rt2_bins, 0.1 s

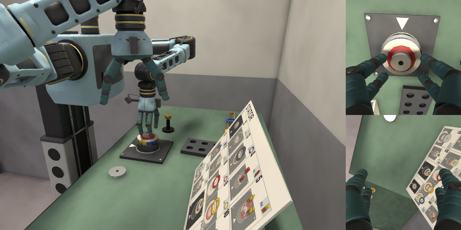R 341 -305 320, 0 0 -100, 88 47 0, 112, tips 19 -66 131, 19 66 131, -19 66 131, -19 -66 131. L 257 2 96, -1 0 -100, -2 100 0, 53, tips 19 35 131, 19 -34 131, -19 -35 131, -19 34 131. Base. Camera 538 -751 451, -22 91 -35, 97 24 0

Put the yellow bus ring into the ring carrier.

0 128 128 128 128 128 128 0 128 128 128 128 128 128 128 128 128 128 128 128 144 140 127 128 128 147 131 128 128 128 128 128 128 128 128 128 128 128 128 128 128 128
